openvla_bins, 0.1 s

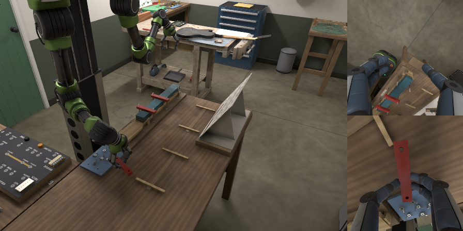R -245 222 1167, -2 82 57, -76 36 -54, 18, tips 0 -17 144, 12 17 146, -12 18 146. L -31 -510 1851, -2 82 57, 100 0 3, 71, tips 0 45 145, 12 -43 146, -12 -44 146. Base. Camera 1787, 2 -82 -57

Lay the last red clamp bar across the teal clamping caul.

134 114 132 128 123 125 6 128 128 128 128 128 128 128 128 128 128 128 128 128 128 128 144 128 128 128 128 128 128 128 128 128 128 128 128
